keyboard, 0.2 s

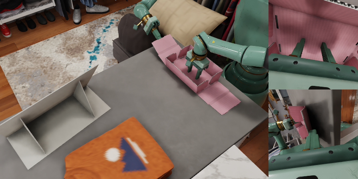R 142 877 1059, 51 43 -74, -24 90 36, 0. L 300 910 833, 0 100 0, -57 0 82, 48. Base. Camera 925, 0 78 62, 100 0 0

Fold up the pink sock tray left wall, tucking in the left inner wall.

L> x3
